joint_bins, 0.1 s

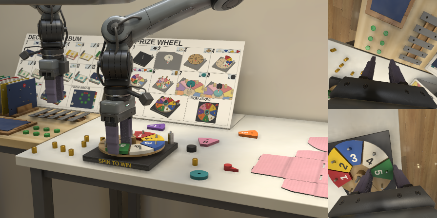R joints 71 0 -121 111 -67 -28 111, 209 3 46, 0 0 -100, -100 0 0, 57. L joints 88 59 -120 113 -61 -13 60, 379 321 109, 0 0 -100, 99 17 0, 38. Torso joints 597. Base. Camera -765 -542 421, 89 39 -24, 40 -92 -1

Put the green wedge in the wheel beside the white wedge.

128 128 128 128 128 128 128 195 128 128 128 128 128 128 128 104 128 128 128 128
